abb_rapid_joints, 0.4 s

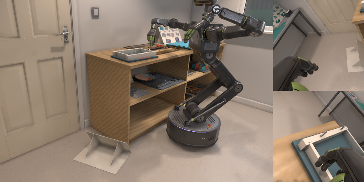R joints 100 74 -93 114 110 -62 -26, 415 -248 928, 0 -2 -100, 45 89 -2, 68, tips 15 5 124, 24 88 125, 6 88 125, -10 40 66, -21 39 59. L joints 67 121 -38 125 110 -72 15, 282 432 1057, 0 0 -100, -100 0 0, 96, tips 15 12 123, 21 -106 124, 4 -106 125, -13 -107 122, -28 -104 102. Torso joints 322. Base. Camera 840 1793 1254, -13 -92 -37, -99 12 3
T_ROB_R: MoveAbsJ [100.5,73.6,-93.4,113.8,110.2,-61.8,-26.5], vmax, fine, tool0;
T_ROB_R: g_MoveTo 67.8;
T_ROB_R: Set_thumb [14.8,5.3,124.3];
T_ROB_R: Set_index [23.8,88.1,125.5];
T_ROB_R: Set_middle [6.1,88.1,125.4];
T_ROB_R: Set_ring [-9.9,40.1,65.9];
T_ROB_R: Set_little [-21.5,38.5,59.2];
T_ROB_L: MoveAbsJ [67.0,120.6,-38.1,125.3,109.7,-72.1,14.5], vmax, fine, tool0;
T_ROB_L: g_MoveTo 96.0;
T_ROB_L: Set_thumb [15.1,12.0,123.1];
T_ROB_L: Set_index [21.1,-105.7,124.2];
T_ROB_L: Set_middle [4.0,-106.2,125.3];
T_ROB_L: Set_ring [-12.5,-106.9,121.5];
T_ROB_L: Set_little [-28.1,-104.4,102.2];
Set_torso [322.1];
Set_base [0.0,0.0,0.0];

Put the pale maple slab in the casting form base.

T_ROB_R: MoveAbsJ [98.0,78.0,-91.0,111.8,120.8,-71.3,-50.1], vmax, fine, tool0;
T_ROB_R: g_MoveTo 67.4;
T_ROB_R: Set_thumb [14.9,5.4,124.0];
T_ROB_R: Set_index [23.7,88.3,125.5];
T_ROB_R: Set_middle [6.1,88.3,125.4];
T_ROB_R: Set_ring [-9.9,40.2,65.4];
T_ROB_R: Set_little [-20.8,38.7,58.6];
Set_base [-0.1,0.0,0.0];
